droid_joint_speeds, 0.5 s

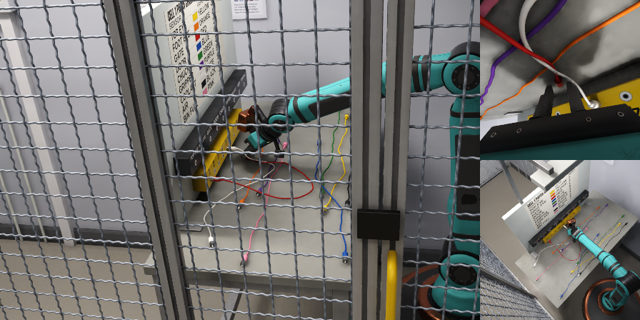R joints -9 -1 115 -20 26 33, 764 81 27, 67 -4 -74, 12 99 6, 27. Camera -253 1452 901, 54 -70 -47, -82 -57 -9

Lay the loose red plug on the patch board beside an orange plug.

[0.00, 0.01, 0.01, -0.01, -0.02, 0.02, 0.76]
